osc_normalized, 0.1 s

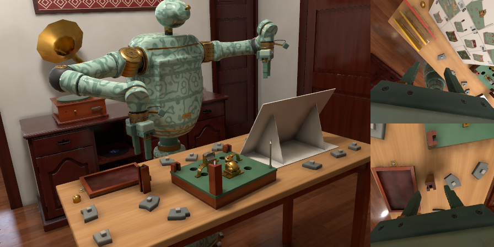R 359 -419 151, 0 0 -100, 100 -6 0, 58. L 390 322 323, 0 0 -100, 37 -93 0, 62. Base. Camera 1216 -1007 555, -70 65 -29, 69 72 -6

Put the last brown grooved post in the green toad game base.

[0.001, -0.006, -0.023, 0.000, 0.000, 0.000, -0.06, 0.000, 0.000, 0.000, 0.000, 0.000, 0.000, -0.13, 0.000, 0.000, 0.000]
